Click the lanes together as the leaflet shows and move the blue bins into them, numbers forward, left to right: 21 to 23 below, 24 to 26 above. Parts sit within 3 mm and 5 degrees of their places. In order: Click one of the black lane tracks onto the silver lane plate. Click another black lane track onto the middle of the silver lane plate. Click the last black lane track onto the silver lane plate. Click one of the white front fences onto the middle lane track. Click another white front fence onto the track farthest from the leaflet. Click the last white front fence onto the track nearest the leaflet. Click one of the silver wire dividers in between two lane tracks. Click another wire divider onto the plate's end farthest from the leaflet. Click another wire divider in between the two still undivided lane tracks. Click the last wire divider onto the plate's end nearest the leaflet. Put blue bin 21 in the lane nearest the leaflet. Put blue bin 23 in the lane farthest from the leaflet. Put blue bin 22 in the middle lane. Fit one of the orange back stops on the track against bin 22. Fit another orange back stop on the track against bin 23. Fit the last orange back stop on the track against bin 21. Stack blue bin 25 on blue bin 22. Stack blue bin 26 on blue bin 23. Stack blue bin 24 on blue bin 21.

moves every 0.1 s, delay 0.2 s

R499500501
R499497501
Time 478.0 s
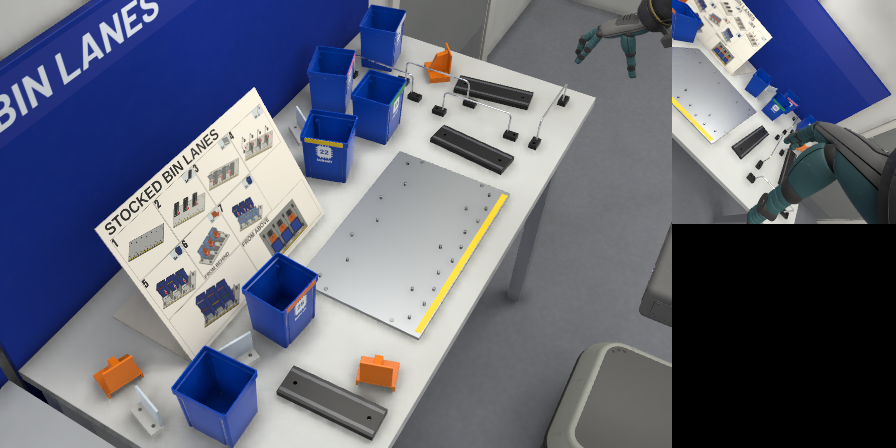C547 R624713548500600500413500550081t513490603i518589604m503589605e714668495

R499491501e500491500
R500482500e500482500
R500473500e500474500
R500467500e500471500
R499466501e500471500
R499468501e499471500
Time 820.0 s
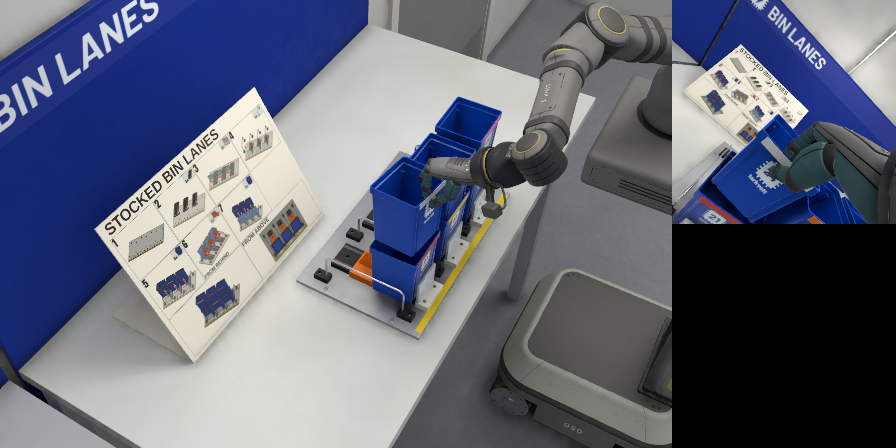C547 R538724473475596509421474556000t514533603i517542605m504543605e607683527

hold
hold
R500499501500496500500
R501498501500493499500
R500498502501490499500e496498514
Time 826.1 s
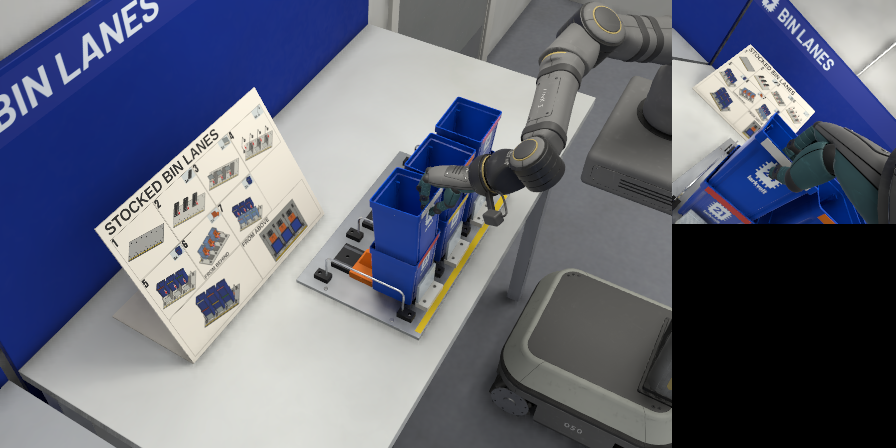C547 R538729474476597509418474551000t514533604i518541605m504542605e606684530

R504507492507500502500
R503506494506500502500
R502505496
hold
hold
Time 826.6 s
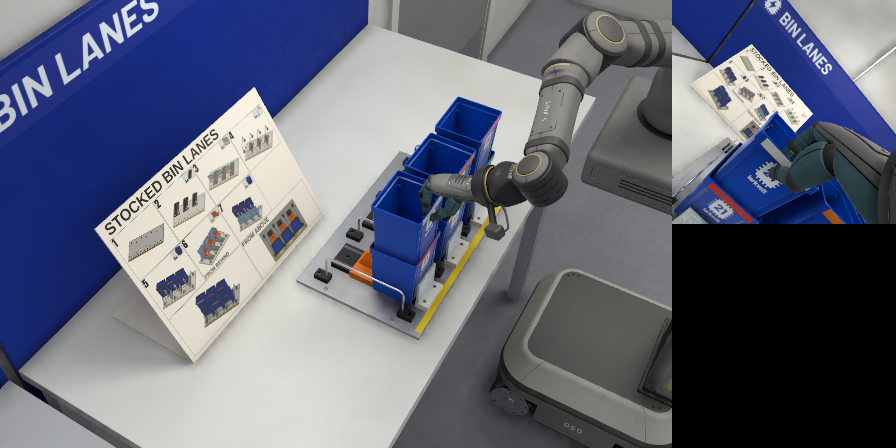C547 R539732472474595516419469549000t514533604i518541605m504542605e607686525

hold
Rt502520491i497483491m500495497
Rt500507498i499494498m500498499
Rt500499500i500501500m500501500
Rt500499500i500501500
Rt500499500i500502500m500502500
Rt500499500i501505501m500503500
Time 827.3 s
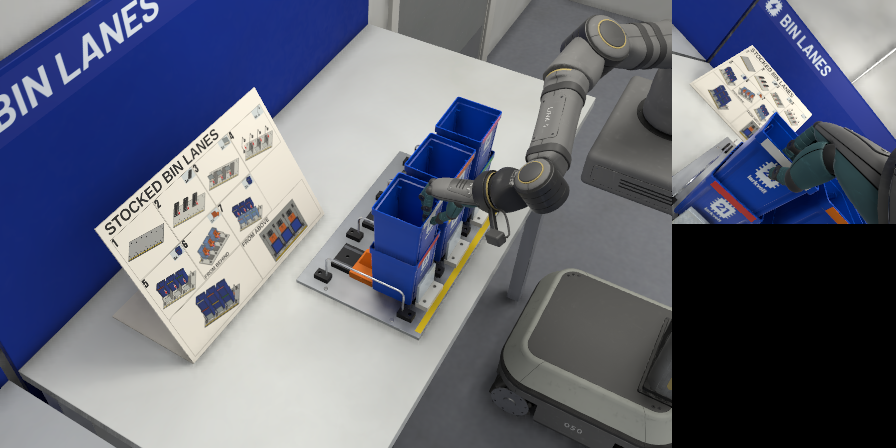C547 R539733472473595518419468549000t513532604i518543606m503543605e607686524

Rt500496499i500509499m500508500
Rt500488500i500513498m500512500
Rt500483500i499522497m500517500
Rt500482500i500520499m500518500
Rt500489500i500514501
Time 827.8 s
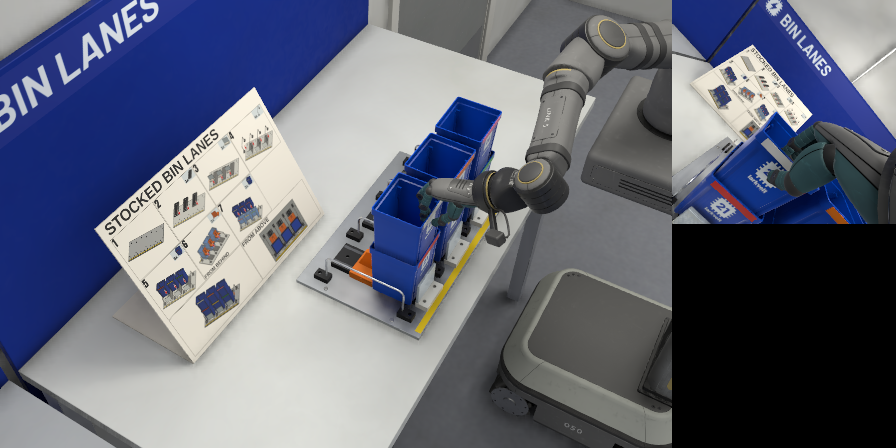C547 R539733472473595518419468549010t513526604i518548605m503550605e607686524

Rt500495500
hold
hold
R501497501
R502483502e500496502
R505467504e502488506
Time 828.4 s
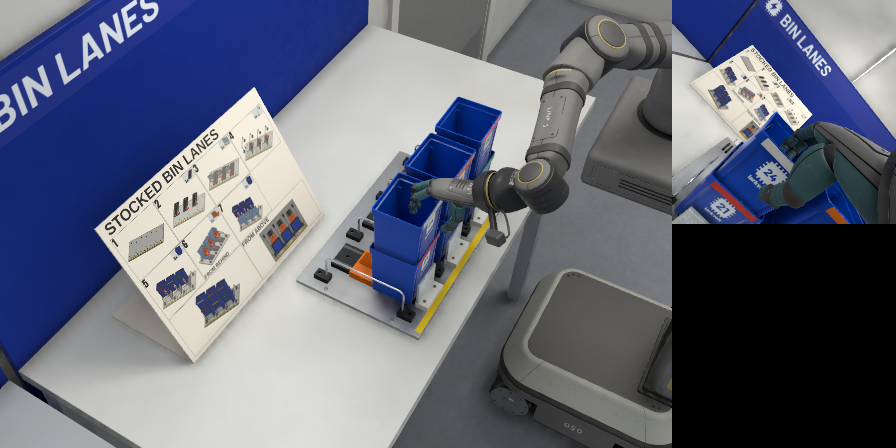C547 R539733472473595518419468549045t513510604i518568605m503568605e607686524

R518454512e502475518
R532448520e506461529
R546449528e515446537
R552454533e526438537
R550463532e532442532
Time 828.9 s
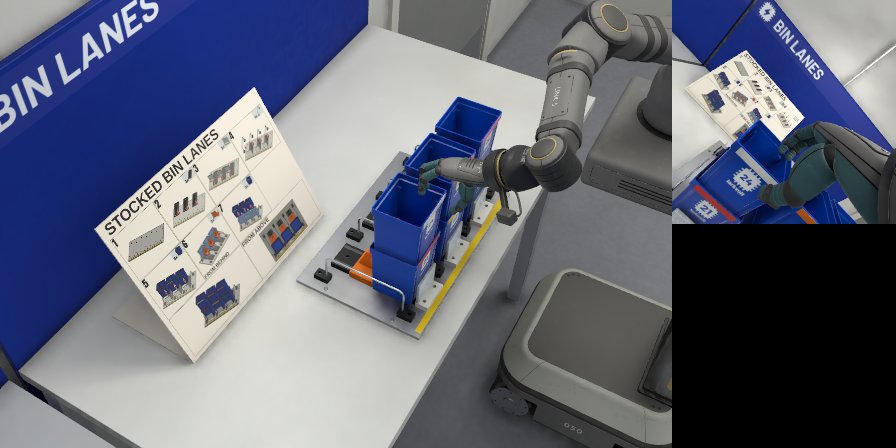C547 R543721474473595517419468549045t513510604i518568605m503568605e608680529

R543471529
R529482520
hold
hold
hold
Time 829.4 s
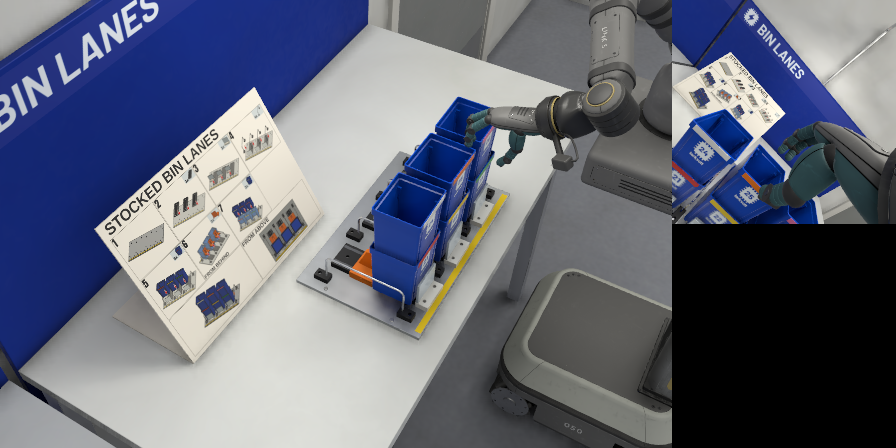C547 R561706485472594517419467548045t513510604i518568605m503568605e618659541

R501499502
hold
hold
hold
hold
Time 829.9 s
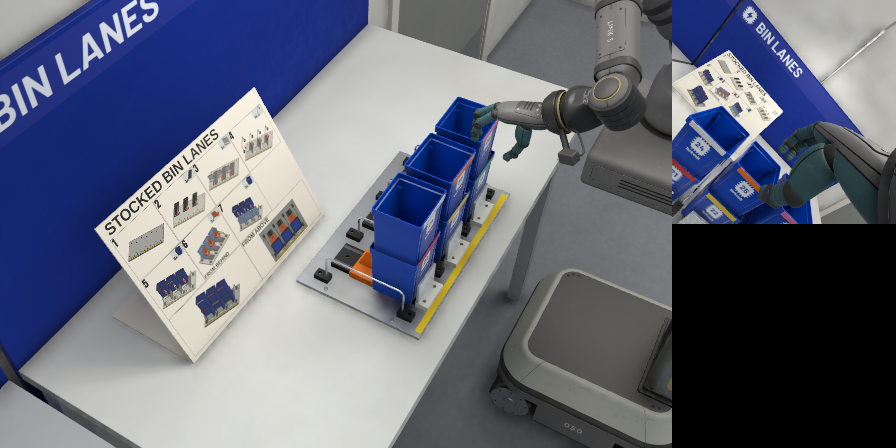C547 R563705486473595518419468549045t513510604i518568605m503568605e619658542

hold
hold
hold
hold
hold
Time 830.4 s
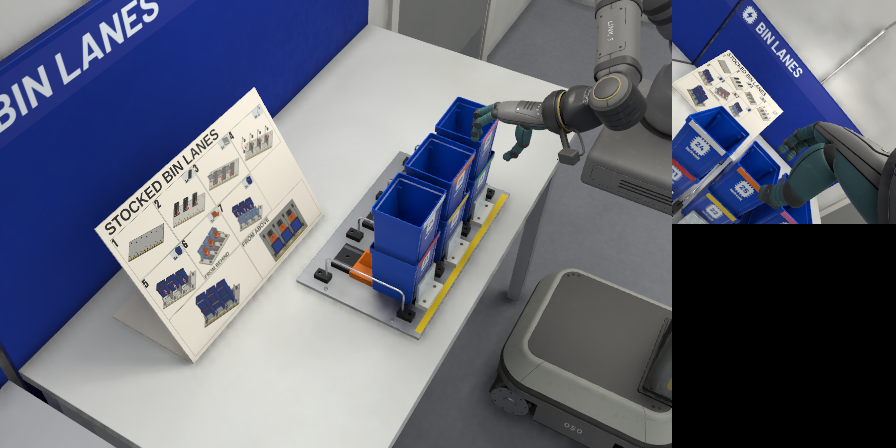C547 R563705486473595518419468549045t513510604i518568605m503568605e619658542

done
